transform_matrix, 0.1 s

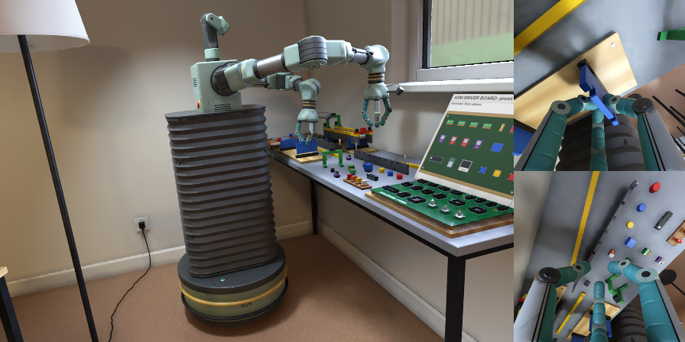R 553 -441 900, 0 0 -100, -100 0 0, 30, tips 0 -23 146, 20 11 146, -20 11 146. L 383 -146 809, -18 -7 -98, 0 -100 7, 4, tips 0 14 145, 6 -6 142, -5 -6 142. Base. Camera -241 -1632 1093, 24 94 -24, 96 -27 -10
right matrix: -0.005 -1.000 0.004 0.553 -1.000 0.005 -0.001 -0.441 0.001 -0.004 -1.000 0.900; gripper: 0.030; thumb: 0.000 -0.023 0.146; index: 0.020 0.011 0.146; middle: -0.020 0.011 0.146
left matrix: 0.983 -0.004 -0.183 0.383 -0.016 -0.998 -0.067 -0.146 -0.182 0.069 -0.981 0.809; gripper: 0.004; thumb: 0.000 0.014 0.145; index: 0.006 -0.006 0.142; middle: -0.005 -0.006 0.142
base: 0.000 0.000 0.000

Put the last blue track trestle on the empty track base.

right matrix: -0.006 -1.000 0.006 0.553 -1.000 0.006 -0.001 -0.441 0.001 -0.006 -1.000 0.900; index: 0.020 0.011 0.147; middle: -0.020 0.011 0.147
left matrix: 0.987 0.010 -0.157 0.383 0.001 -0.998 -0.057 -0.145 -0.158 0.056 -0.986 0.808; gripper: 0.000; thumb: 0.000 -0.002 0.136; index: -0.007 0.004 0.133; middle: 0.007 0.004 0.133
